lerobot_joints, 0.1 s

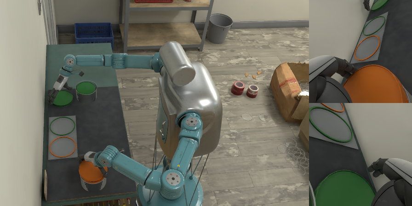R joints 75 35 -48 43 84 -67 -49, 665 -333 30, 0 0 -100, 71 70 0, 96, tips 15 -34 108, 21 128 109, 4 128 110. L joints 90 65 -80 106 91 -56 -6, 522 257 117, 0 -1 -100, -70 71 -1, 96, tips 15 24 117, 22 -116 118, 4 -116 120. Torso joints 269. Base. Camera 567 1256 1515, -20 -69 -69, -98 19 10
{"right_j1.pos": 74.7, "right_j2.pos": 34.8, "right_j3.pos": -48.4, "right_j4.pos": 43.3, "right_j5.pos": 84.2, "right_j6.pos": -66.6, "right_j7.pos": -49.4, "right_grip.pos": 100, "right_thumb_x.pos": 15.1, "right_thumb_y.pos": -34.3, "right_thumb_z.pos": 107.7, "right_index_x.pos": 20.9, "right_index_y.pos": 127.8, "right_index_z.pos": 109.0, "right_middle_x.pos": 4.0, "right_middle_y.pos": 128.4, "right_middle_z.pos": 110.1, "left_j1.pos": 90.0, "left_j2.pos": 64.9, "left_j3.pos": -79.8, "left_j4.pos": 105.7, "left_j5.pos": 90.7, "left_j6.pos": -55.7, "left_j7.pos": -6.0, "left_grip.pos": 100, "left_thumb_x.pos": 15.4, "left_thumb_y.pos": 24.3, "left_thumb_z.pos": 116.6, "left_index_x.pos": 21.7, "left_index_y.pos": -116.4, "left_index_z.pos": 118.3, "left_middle_x.pos": 3.9, "left_middle_y.pos": -115.7, "left_middle_z.pos": 120.4, "t1.pos": 269.3, "forward.pos": 0.0, "left.pos": 0.0, "turn_left.pos": 0.0}

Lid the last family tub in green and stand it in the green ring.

{"right_j1.pos": 74.7, "right_j2.pos": 34.8, "right_j3.pos": -48.4, "right_j4.pos": 43.4, "right_j5.pos": 84.2, "right_j6.pos": -66.6, "right_j7.pos": -49.3, "right_grip.pos": 100, "right_thumb_x.pos": 14.8, "right_thumb_y.pos": -33.9, "right_thumb_z.pos": 108.4, "right_index_x.pos": 20.8, "right_index_y.pos": 127.8, "right_index_z.pos": 109.0, "right_middle_x.pos": 3.9, "right_middle_y.pos": 127.5, "right_middle_z.pos": 110.7, "left_j1.pos": 89.1, "left_j2.pos": 65.2, "left_j3.pos": -80.0, "left_j4.pos": 105.9, "left_j5.pos": 90.2, "left_j6.pos": -54.4, "left_j7.pos": -6.3, "left_grip.pos": 100, "left_thumb_x.pos": 14.1, "left_thumb_y.pos": 5.8, "left_thumb_z.pos": 122.5, "left_index_x.pos": 20.3, "left_index_y.pos": -96.9, "left_index_z.pos": 124.8, "left_middle_x.pos": 3.8, "left_middle_y.pos": -105.5, "left_middle_z.pos": 122.1, "t1.pos": 269.3, "forward.pos": 0.0, "left.pos": -0.2, "turn_left.pos": 0.0}
